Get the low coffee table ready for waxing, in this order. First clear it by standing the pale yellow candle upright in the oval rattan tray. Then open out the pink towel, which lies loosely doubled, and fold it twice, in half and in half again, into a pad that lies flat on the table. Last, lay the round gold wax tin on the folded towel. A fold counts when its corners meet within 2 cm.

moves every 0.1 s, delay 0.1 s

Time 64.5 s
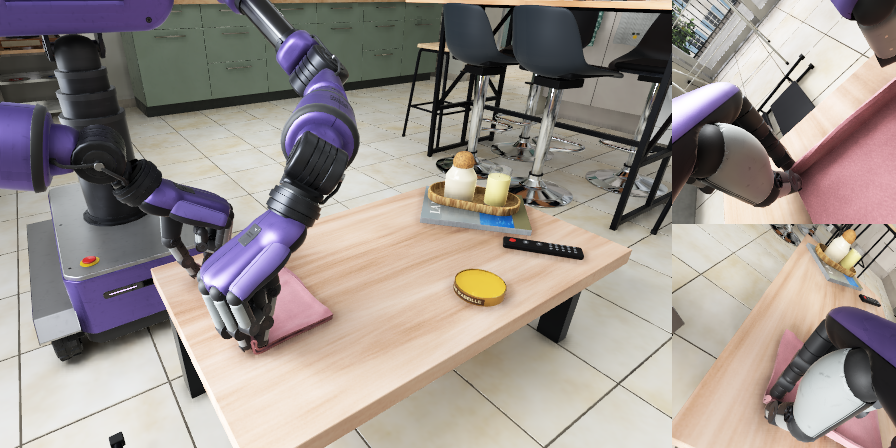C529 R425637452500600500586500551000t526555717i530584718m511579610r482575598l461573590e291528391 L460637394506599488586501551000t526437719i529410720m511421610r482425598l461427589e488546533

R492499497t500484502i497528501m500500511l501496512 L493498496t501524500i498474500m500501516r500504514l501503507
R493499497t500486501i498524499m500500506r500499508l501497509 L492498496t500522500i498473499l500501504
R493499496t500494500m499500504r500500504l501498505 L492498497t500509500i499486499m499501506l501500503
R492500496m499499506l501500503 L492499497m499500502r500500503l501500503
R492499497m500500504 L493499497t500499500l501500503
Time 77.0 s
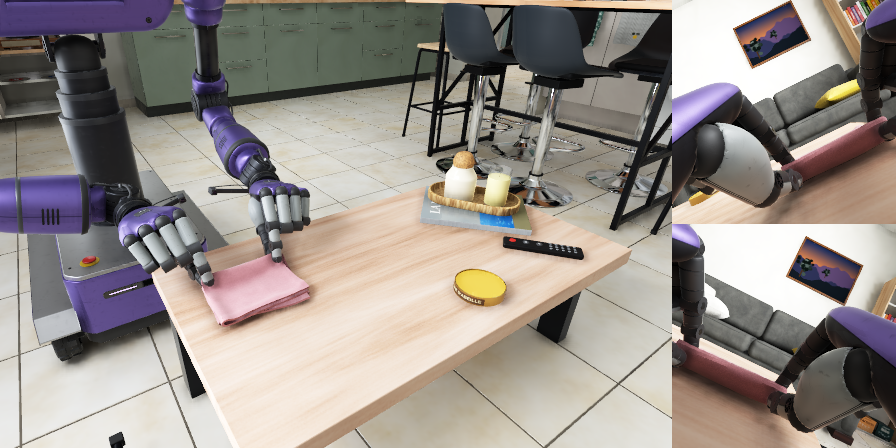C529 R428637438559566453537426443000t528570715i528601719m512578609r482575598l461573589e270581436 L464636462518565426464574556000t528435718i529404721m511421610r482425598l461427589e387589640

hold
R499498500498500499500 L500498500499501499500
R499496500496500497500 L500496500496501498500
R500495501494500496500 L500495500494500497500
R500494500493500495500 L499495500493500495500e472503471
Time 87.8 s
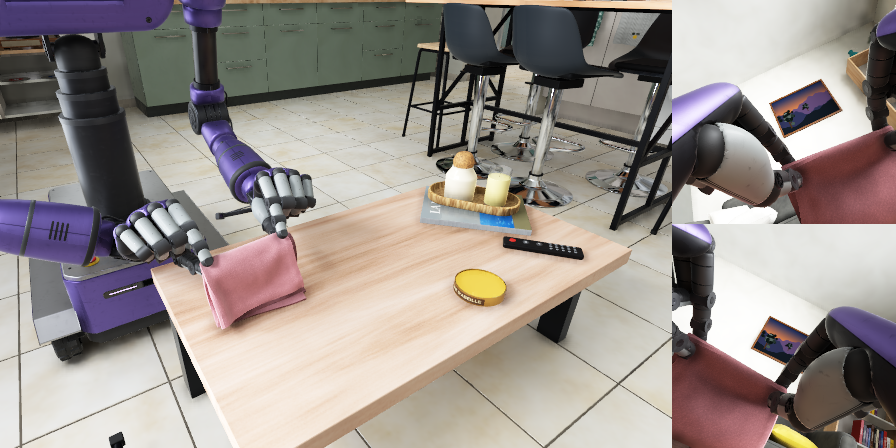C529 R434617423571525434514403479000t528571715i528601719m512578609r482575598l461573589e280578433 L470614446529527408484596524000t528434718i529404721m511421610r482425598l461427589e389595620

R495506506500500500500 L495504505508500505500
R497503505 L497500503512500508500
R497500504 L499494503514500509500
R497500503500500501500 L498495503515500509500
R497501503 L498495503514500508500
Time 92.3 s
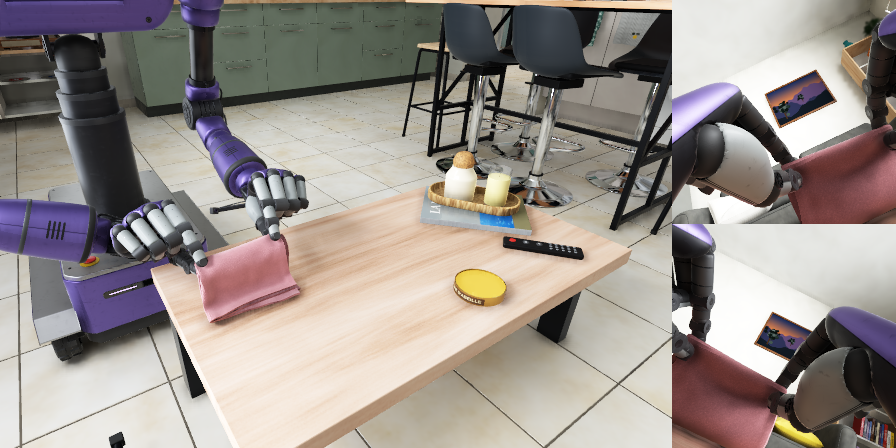C529 R430621428571528435516404476000t528570715i528600718m512578609r482575598l461573589e276579435 L466617452528533410482594528000t528434718i529404721m511421610r482425598l461427589e384593624

R506494490 L509493485e523506486
R506494491 L509494487e517505487
R506495491 L508494488e513504487
R506496491 L508495488e512504486
R505496492 L507494488e511504485
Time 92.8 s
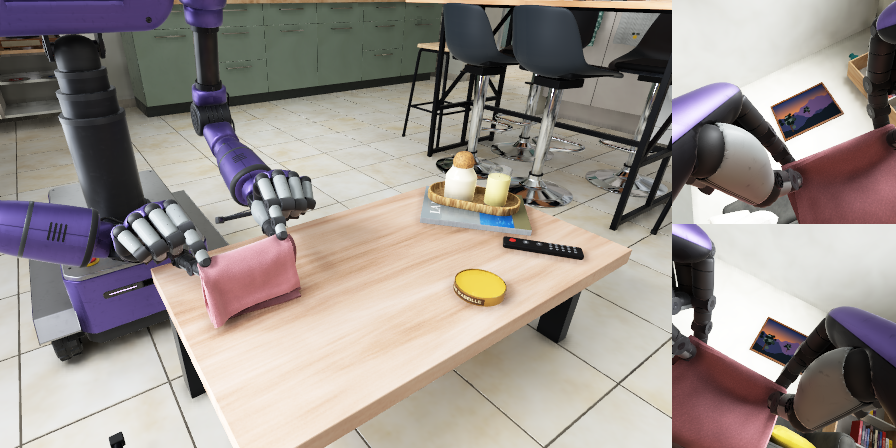C529 R434617422571524434513403480000t528570715i528600718m512578609r482575598l461573589e279578433 L471613443529524408486597521000t528434718i529404721m511421610r482425598l461427589e393596618

R503497496 L504497492e508503488
Le504501492
hold
hold
L500499501
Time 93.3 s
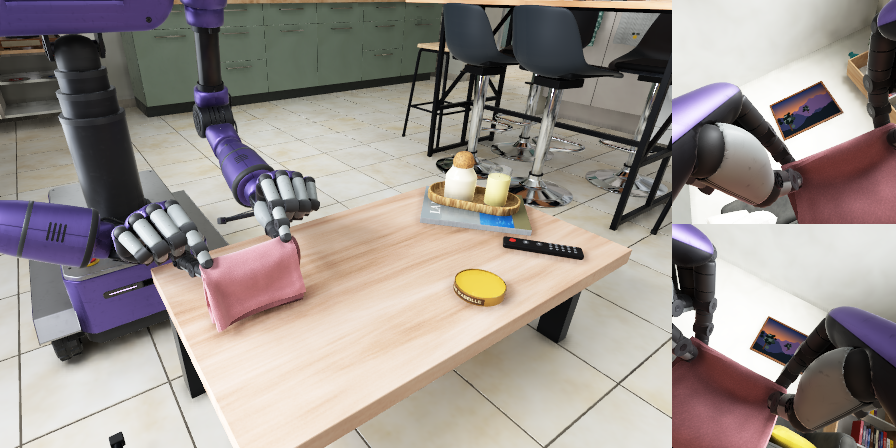C529 R436616419571524434513403479000t528570715i528600718m512578609r482575598l461573589e280577432 L473611439529525408486597521000t528434718i529404721m511421610r482425598l461427589e395596615

hold
hold
hold
hold
hold
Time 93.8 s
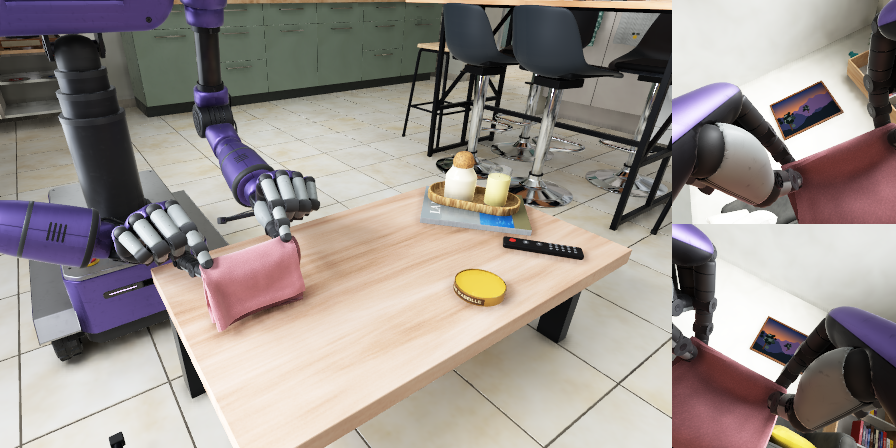C529 R436616419571524434513403479000t528570715i528600718m512578609r482575598l461573589e280577432 L473611439529525408486597522000t528434718i529404721m511421610r482425598l461427589e395596615

hold
hold
hold
hold
hold
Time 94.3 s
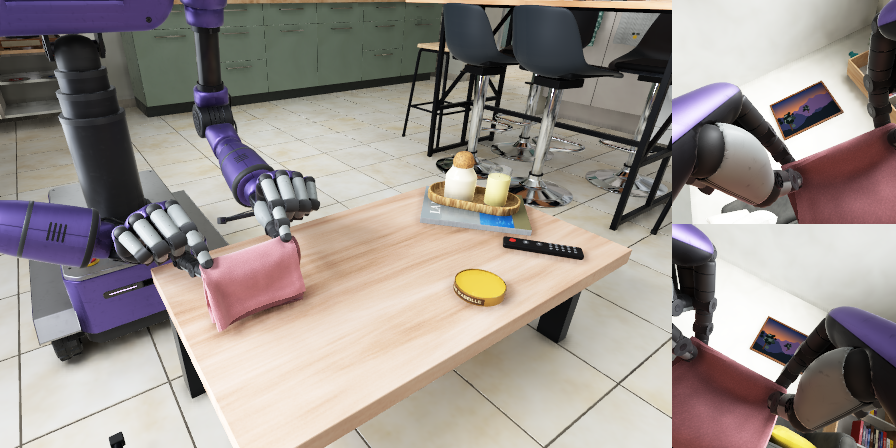C529 R436616419571524434513403479000t528570715i528600718m512578609r482575598l461573589e280577432 L473611439529525408486597522000t528434718i529404721m511421610r482425598l461427589e395596615

hold
hold
hold
hold
hold
R498500503 L499501501
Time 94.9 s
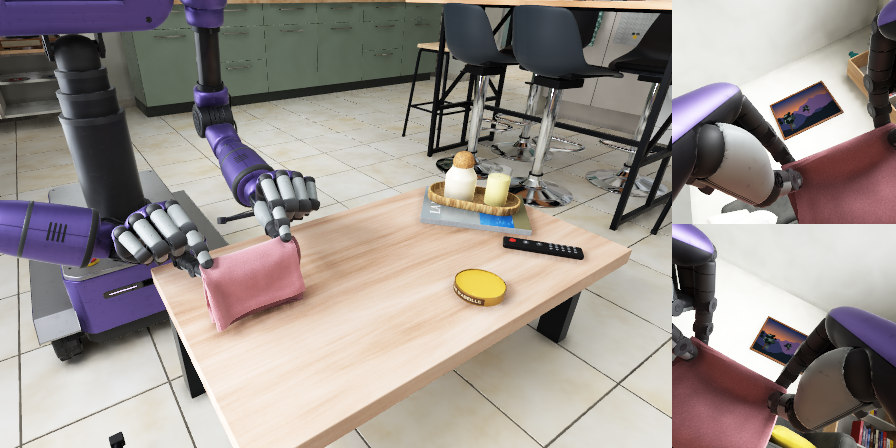C529 R436616419571524434513403479000t528570715i528600718m512578609r482575598l461573589e280577432 L473611439529525408486597522000t528434718i529404721m511421610r482425598l461427589e395596615

R496500506 L499504501
R495500508 L499505502
R495500507 L499505502
R495503507500500500500 L497505504501500501500
R495507506 L495507507503500502500
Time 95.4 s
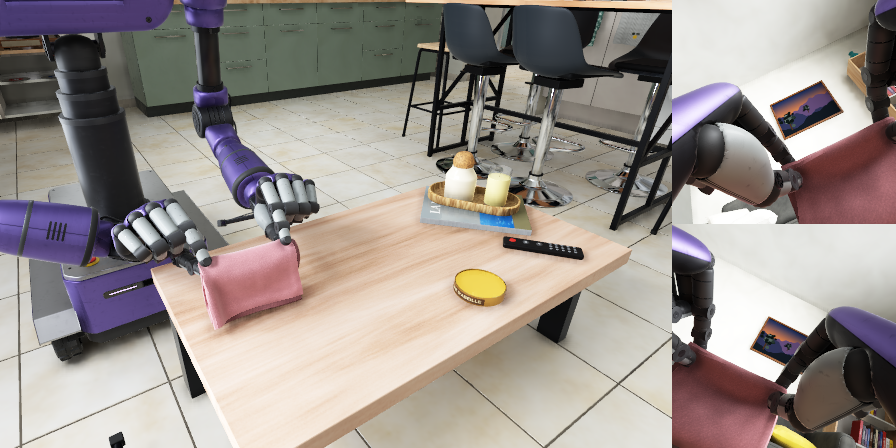C529 R434616422571524434514403479000t528570715i528600718m512578609r482575598l461573589e279578433 L473614440530525408486597521000t528434718i529404721m511421610r482425598l461427589e394596615

R496508506501500500500e503502504 L494508510504500503500
R496507506 L495508509504500502500
L497505506502500501500
R499500502500500501500
hold
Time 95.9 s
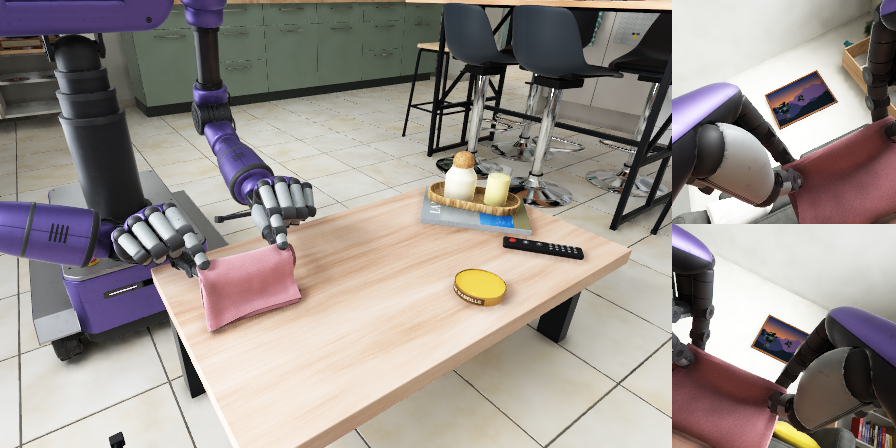C529 R432620425571525434514403478000t528570715i528600718m512578609r482575598l461573589e279579435 L471618444529531409482595527000t528434718i529404721m511421610r482425598l461427589e392595620

R500499500
hold
hold
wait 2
R499499502 L498498503
R498499503 L496498506499500499500
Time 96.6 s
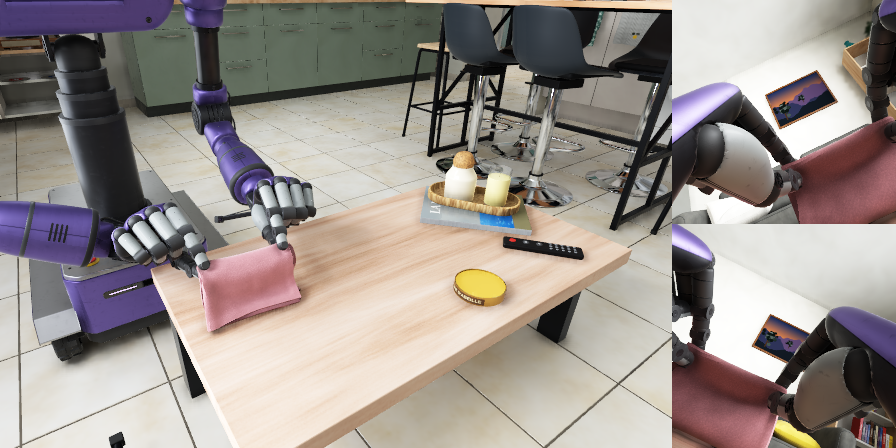C529 R432620425571526434515404478000t528570715i528600718m512578609r482575598l461573589e279579435 L471618444528531409482595527000t528434718i529404721m511421610r482425598l461427589e392595620

R497499504 L495498508
R497499504 L495499508
R497499504 L495498508499500500500
R498499504 L495498507
L497499505
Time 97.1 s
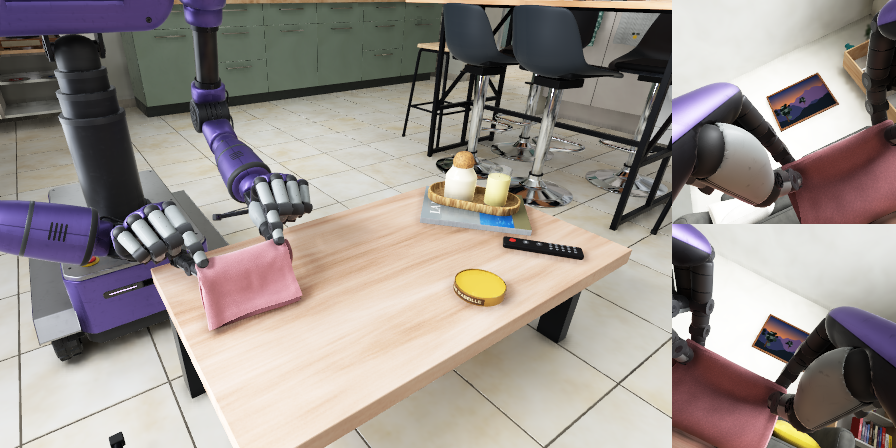C529 R431620427571526434515404478000t528570715i528600718m512578609r482575598l461573589e278579435 L468618448529530409483595526000t528434718i529404721m511421610r482425598l461427589e390594623

L499499502499500499500
hold
hold
hold
hold
R498498503 L498497503498500499500
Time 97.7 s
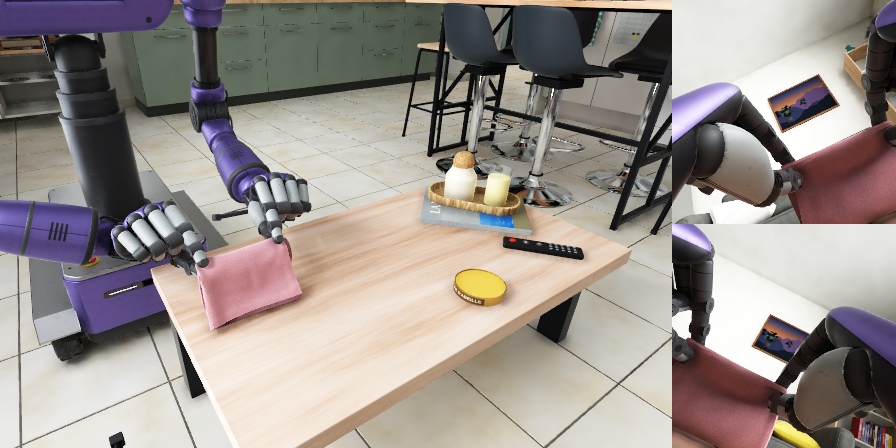C529 R431620427571526434514404478000t528570715i528600718m512578609r482575598l461573589e278580436 L468618449529529409484595525000t528434718i529404721m511421610r482425598l461427589e389594623

R496497505499500499500 L496495505497500498500
R495497506 L495495507496500498500
R496497506499500499500 L496496506496500498500
R496497506 L496497507497500498500e505501497
R496498507 L496498507e508501502
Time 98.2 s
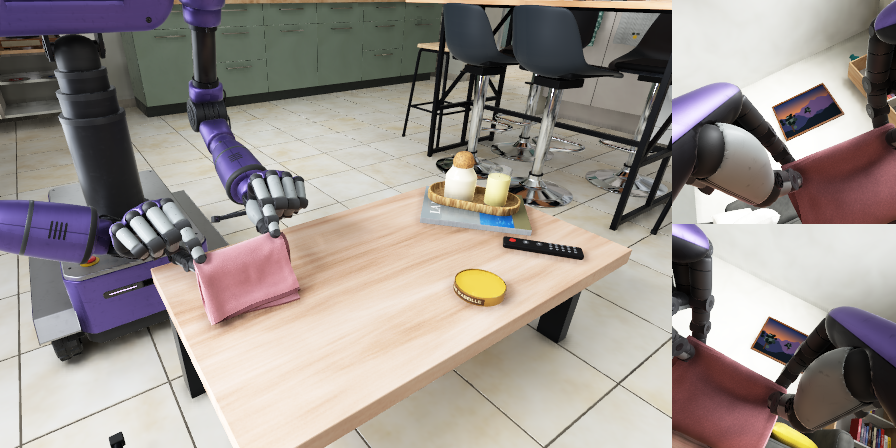C529 R430619429571525434514403479000t528570715i528600718m512578609r482575598l461573589e277580436 L466616451530524408486597521000t528434718i529404721m511421610r482425598l461427589e388594623

R495499507499500500500 L495498507499501499500e509501504
R496500506 L495499507499501499500e509501503
R497499503 Le508501500
L499499502499500500500
hold
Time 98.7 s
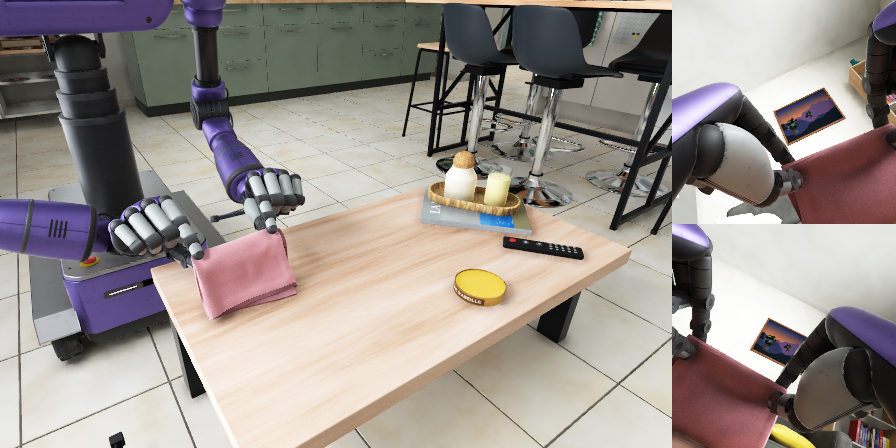C529 R428619432571524434514403479000t528570715i528600718m512578609r482575598l461573589e276581437 L464615454530522407488597519000t528434718i529404721m511421610r482425598l461427589e389593627

hold
R500499501 L500499501
hold
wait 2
R501496498 L502494497e513502498
R502492497 L504489495e520502500
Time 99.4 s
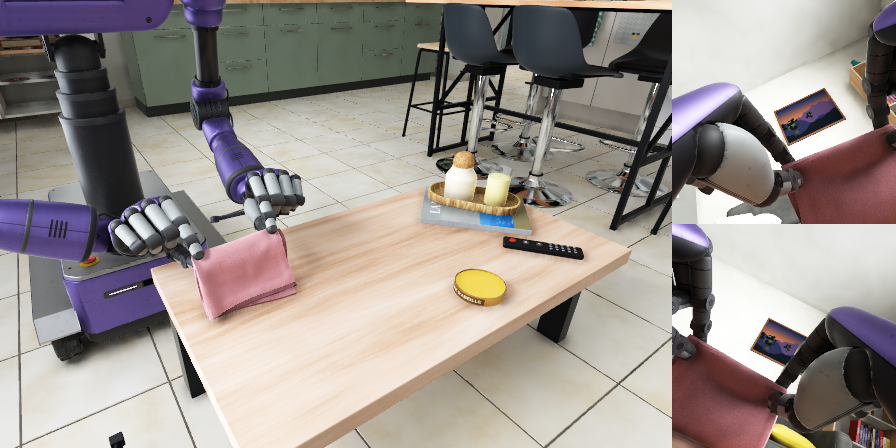C529 R428619432571524434514403479000t528570715i528600718m512578609r482575598l461573589e276581437 L464615454530521407488598518000t528434718i529404721m511421610r482425598l461427589e389593627

R502490497 L503487496e516502500
R500492499 L499490500
R498496501 L497495504
R498497503 L496497506
R497499505 L496500506
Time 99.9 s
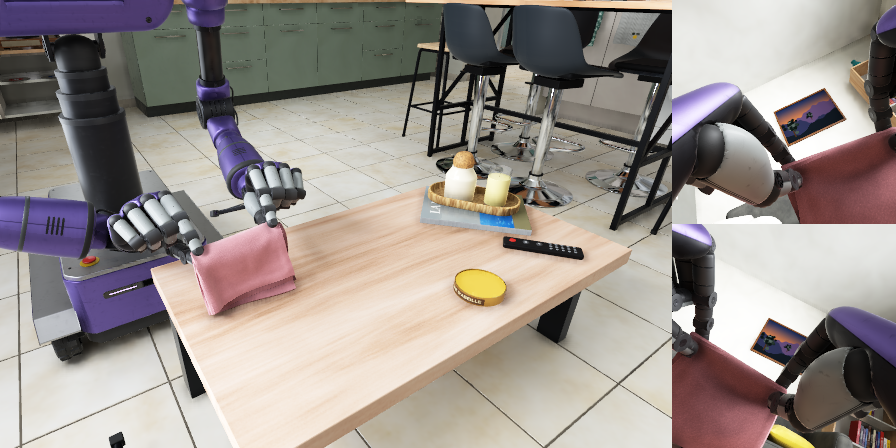C529 R428616431571525434514403479000t528570715i528600718m512578609r482575598l461573589e275580435 L465611453530522407488597519000t528434718i529404721m511421610r482425598l461427589e393593630

R497499504 L497500505
R499499501 L500500500
R501499498 L503500496500500500500
R502500497 L504499494501500500500
R502500498 L503499495
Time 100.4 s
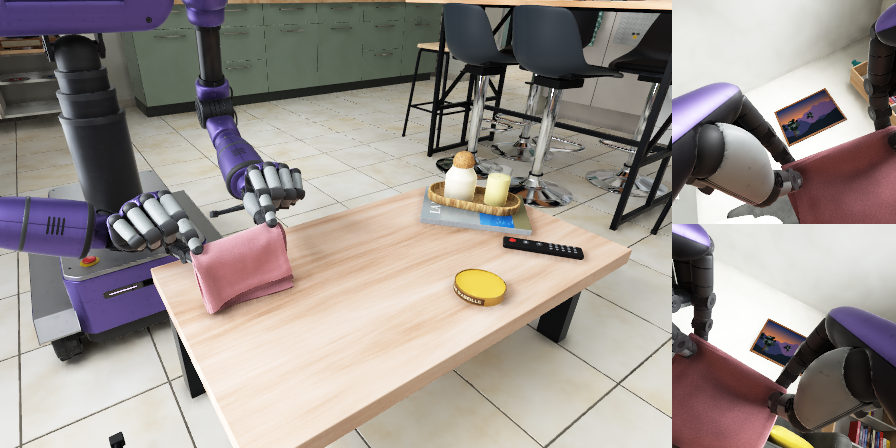C529 R428616432571524434514403479000t528570715i528600718m512578609r482575598l461573589e275580435 L465611453530522407488597519000t528434718i529404721m511421610r482425598l461427589e393593630

R501499499 L502499497
L500499500500500501500
L499499501
L499499501500500500500
hold
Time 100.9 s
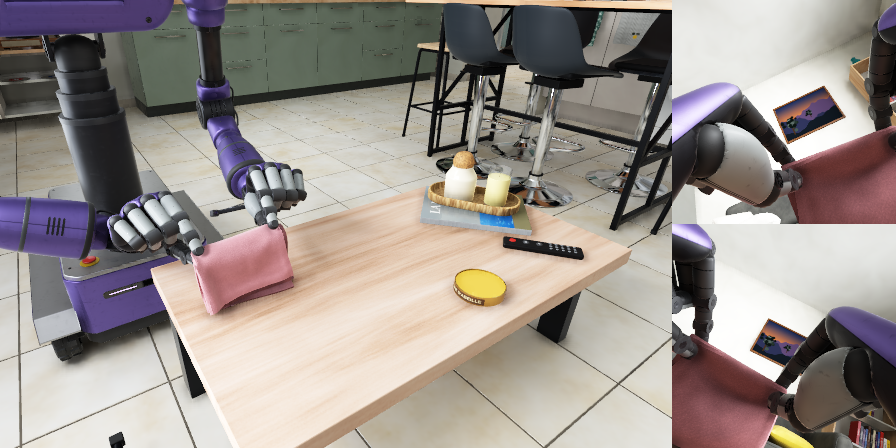C529 R428616431571524434514403479000t528570715i528600718m512578609r482575598l461573589e275580435 L465611452530523407486597520000t528434718i529404721m511421610r482425598l461427589e394593630

hold
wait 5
R496500505 L496499507499500499500
R493500510e501501503 L492500512498500499500
R493501512 L491502514
R495501509 L494503510
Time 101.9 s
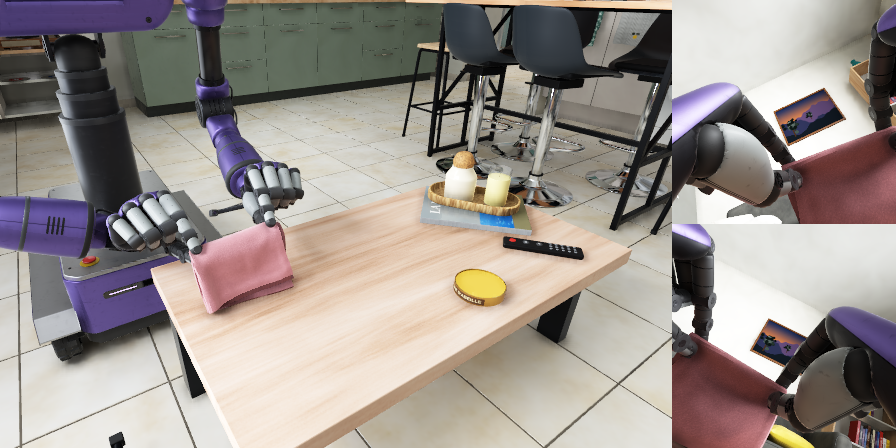C529 R427616434571524434514403479000t528570715i528600718m512578609r482575598l461573589e274580436 L463611456530522407487597519000t528434718i529404721m511421610r482425598l461427589e392592631

R495503508 L495503509
R495502508 L494503509e507500504
R495502508 L494503508e510500506
R495503508 L495503508e510500504
R495503507 L495503508e510500503
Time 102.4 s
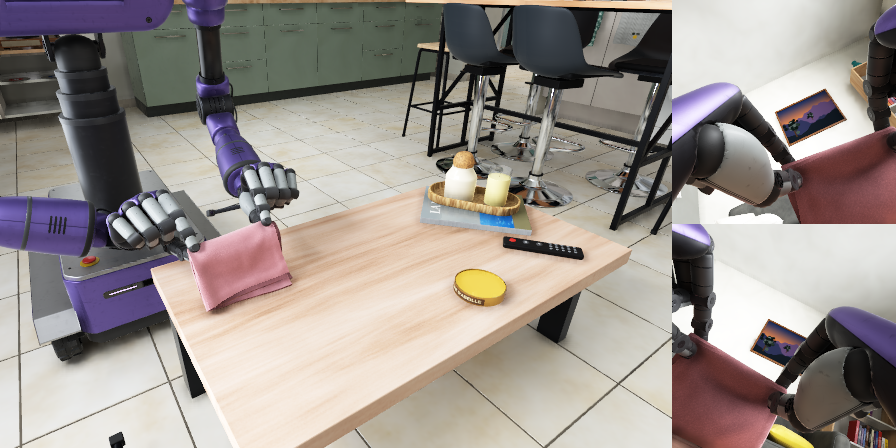C529 R424618438571524434514403479000t528570715i528600718m512578609r482575598l461573589e274582438 L460614460530521407487597518000t528434718i529404721m511421610r482425598l461427589e392591636

R496502507 L496503508e510500503
R497501504 L497502505e507501500
Le506502496
hold
L500499500
